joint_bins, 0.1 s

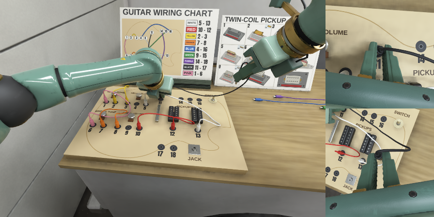R joints 118 56 -82 116 -120 91 -170, 540 -195 213, 51 25 -82, 45 -89 1, 10. L joints 101 12 -93 73 84 -75 73, 686 9 51, 55 -16 -82, -27 -96 0, 11. Torso joints 247. Base. Head 0 41. Camera 190 0 409, 75 0 -66, 0 -100 0

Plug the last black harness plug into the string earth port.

128 128 128 128 128 128 128 0 127 128 128 127 127 129 127 0 128 128 128 128 128 128
